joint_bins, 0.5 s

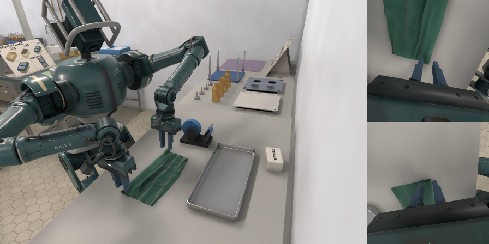R joints 90 51 -91 113 93 -87 -38, 411 -188 920, -4 6 -100, -99 -17 3, 24. L joints 112 25 -115 114 -75 65 1, 373 56 920, -2 -7 -100, -98 -18 4, 23. Torso joints 357. Base. Camera 933 -485 1440, -57 67 -48, 77 63 -5

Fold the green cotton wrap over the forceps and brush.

130 132 124 147 108 129 149 55 139 113 120 138 115 126 148 54 126 128 128 128
